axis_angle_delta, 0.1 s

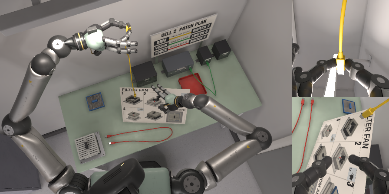R 502 -153 320, 24 60 -76, 87 21 44, 28, tips 0 -23 145, 23 102 129, 0 22 147, -23 97 134. L 596 -32 896, 27 -96 -9, 96 27 1, 9, tips 0 15 145, 23 -76 146, 0 -12 146, -23 -77 146. Base. Camera 86 -92 1620, 33 1 -94, -6 -100 -3

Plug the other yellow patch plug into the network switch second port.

right position: 0.2 0.9 0.3; rotation: 0.77 0.34 -0.54 9.3; gripper: 2.8; thumb: 0.0 0.0 0.0; index: 0.0 0.0 0.0; middle: 0.0 0.0 0.0; ring: 0.0 0.5 -0.5
left position: 0.0 0.0 0.0; gripper: 0.0; thumb: 0.0 -1.0 -0.4; index: 0.0 0.0 0.0; middle: 0.0 1.6 -0.7; ring: 0.0 0.0 0.0
base: 0.0 0.0 0.0
